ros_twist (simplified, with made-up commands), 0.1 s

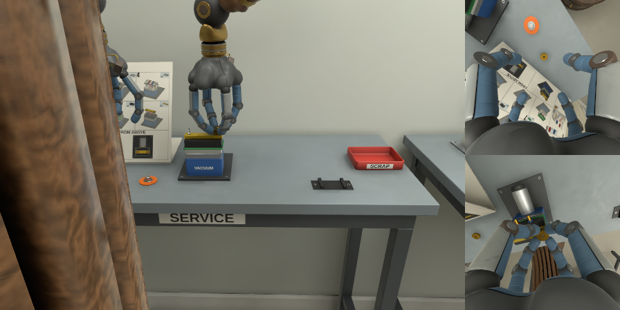R 636 -252 138, 0 0 -100, -93 -36 0, 22, tips 0 -21 177, 21 -1 178, 1 21 177, -20 0 177. L 674 28 166, 0 0 -100, -99 13 0, 115, tips 0 67 179, 67 0 178, 0 -67 179, -67 0 179. Base. Camera -231 -221 465, 90 -7 -43, -9 -100 -2

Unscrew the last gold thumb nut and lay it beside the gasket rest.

right_twist: {linear: {x: -0.001, y: 0.002, z: 0.005}, angular: {x: 0.00, y: 0.01, z: 1.44}}
right_gripper: {position: 0.021}
right_thumb: {thumb_x: 0.000, thumb_y: -0.031, thumb_z: 0.011}
right_index: {index_x: 0.062, index_y: 0.001, index_z: 0.021}
right_middle: {middle_x: 0.000, middle_y: 0.052, middle_z: 0.021}
right_ring: {ring_x: -0.051, ring_y: 0.000, ring_z: 0.021}
left_twist: {linear: {x: 0.000, y: 0.000, z: 0.000}, angular: {x: 0.00, y: 0.00, z: 0.00}}
left_gripper: {position: 0.116}
left_thumb: {thumb_x: 0.000, thumb_y: 0.000, thumb_z: 0.000}
left_index: {index_x: 0.000, index_y: 0.000, index_z: 0.000}
left_middle: {middle_x: 0.000, middle_y: 0.000, middle_z: 0.000}
left_ring: {ring_x: 0.000, ring_y: 0.000, ring_z: 0.000}
cmd_vel: {linear: {x: 0.000, y: 0.000}, angular: {z: 0.00}}
